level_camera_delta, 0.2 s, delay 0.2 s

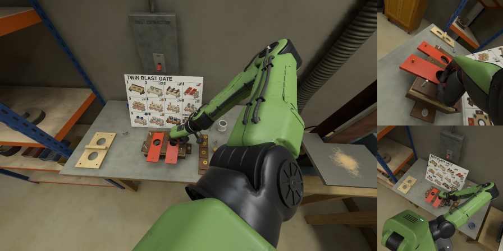R -54 573 337, -4 100 2, -99 -4 14, 0, tips 18 36 106, 19 54 108, 7 45 63, -10 43 56. Base. Head -49 52. Camera 628, 0 78 62, 100 0 0

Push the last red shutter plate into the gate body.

R500500500500500500501t500498500i500502500m500500500r500500500 B500500500
